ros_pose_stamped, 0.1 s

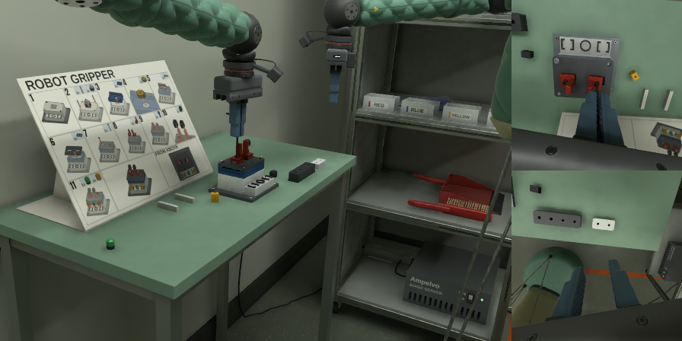R 666 -54 991, 0 0 -100, 68 -73 0, 30. L 659 248 942, 0 0 -100, -24 97 0, 3. Base. Camera -243 906 1224, 74 -59 -32, -61 -79 4
right_pose: {position: {x: 0.6665, y: -0.0538, z: 0.9911}, orientation: {x: 0.931, y: 0.365, z: 0.002, w: 0.001}}
right_gripper: {position: 0.0302}
left_pose: {position: {x: 0.6589, y: 0.2482, z: 0.9423}, orientation: {x: -0.122, y: 0.993, z: 0.001, w: 0.001}}
left_gripper: {position: 0.0034}
base: {forward: 0.0000, left: 0.0000, turn_left: 0.000}

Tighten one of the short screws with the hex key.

right_pose: {position: {x: 0.6665, y: -0.0540, z: 0.9908}, orientation: {x: 0.931, y: 0.365, z: 0.002, w: 0.001}}
left_pose: {position: {x: 0.6589, y: 0.2472, z: 0.9427}, orientation: {x: 0.109, y: 0.994, z: 0.001, w: 0.000}}
left_gripper: {position: 0.0000}
